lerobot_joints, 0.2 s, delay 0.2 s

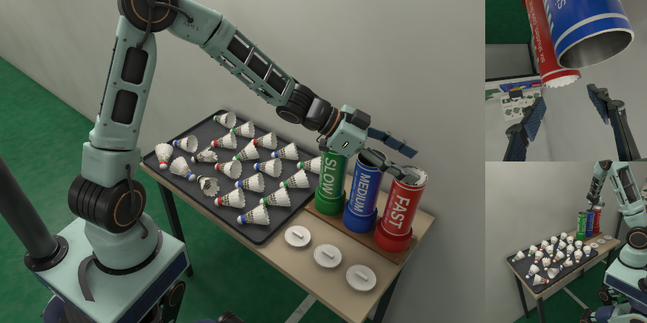R joints -5 29 -40 118 -109 26 148, 478 -440 281, 28 -85 -44, 95 31 0, 76. Torso joints 280. Camera -214 -517 845, 60 46 -66, 56 -82 -6
{"j1.pos": -5.0, "j2.pos": 28.6, "j3.pos": -40.1, "j4.pos": 117.6, "j5.pos": -109.2, "j6.pos": 26.4, "j7.pos": 148.3, "grip.pos": 55, "t1.pos": 280.2}

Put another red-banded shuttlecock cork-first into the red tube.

{"j1.pos": -11.5, "j2.pos": 21.8, "j3.pos": -40.5, "j4.pos": 119.0, "j5.pos": -92.4, "j6.pos": 29.7, "j7.pos": 131.4, "grip.pos": 55, "t1.pos": 280.2}
